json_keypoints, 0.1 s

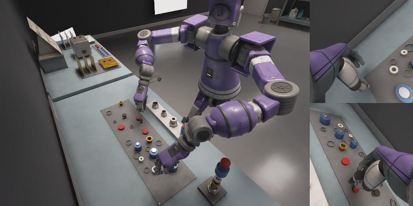R 470 -96 112, -1 0 -100, 83 55 -1, 25, tips 15 27 124, 24 66 125, 6 66 126, -10 43 55. L 591 310 162, 0 0 -100, -98 18 0, 50, tips 14 -14 125, 24 -79 126, 6 -79 125, -10 -40 66. Base. Camera 814 573 789, -41 -64 -65, -83 55 -2
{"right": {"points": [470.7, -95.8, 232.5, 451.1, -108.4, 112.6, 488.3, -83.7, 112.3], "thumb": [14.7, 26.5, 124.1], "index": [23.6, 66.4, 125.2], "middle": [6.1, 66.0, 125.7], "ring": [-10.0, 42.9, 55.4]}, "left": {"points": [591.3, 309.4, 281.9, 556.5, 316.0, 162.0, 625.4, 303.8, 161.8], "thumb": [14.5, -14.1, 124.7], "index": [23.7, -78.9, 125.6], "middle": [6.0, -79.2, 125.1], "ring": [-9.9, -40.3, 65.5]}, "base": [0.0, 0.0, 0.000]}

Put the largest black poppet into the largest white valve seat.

{"right": {"points": [433.4, -49.5, 241.5, 420.4, -58.4, 121.6, 444.5, -41.2, 121.3], "thumb": [15.3, 41.4, 120.4], "index": [23.3, 59.8, 123.6], "middle": [5.9, 58.2, 122.7], "ring": [-9.9, 42.9, 55.3]}, "left": {"points": [591.2, 309.5, 282.5, 556.6, 316.1, 162.6, 625.5, 303.8, 162.5], "index": [24.6, -78.5, 125.6], "middle": [5.9, -79.7, 125.0], "ring": [-10.0, -40.6, 65.1]}, "base": [-0.1, 0.0, 0.000]}
